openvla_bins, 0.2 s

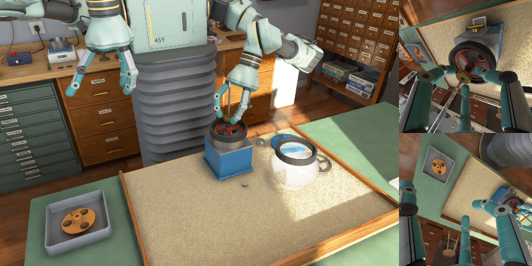R -177 -105 642, 3 84 55, 92 -24 31, 82, tips 0 -101 137, 20 12 146, -20 11 146. L 90 -49 844, -32 92 22, 66 5 75, 42, tips 0 29 146, 25 -15 147, -25 -15 146. Base. Camera 1393, -3 -84 -55

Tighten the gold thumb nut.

128 128 128 128 128 128 148 128 128 128 128 128 128 128 128 128 128 128 128 128 129 128 73 128 127 128 126 129 128 130 128 128 128 128 128
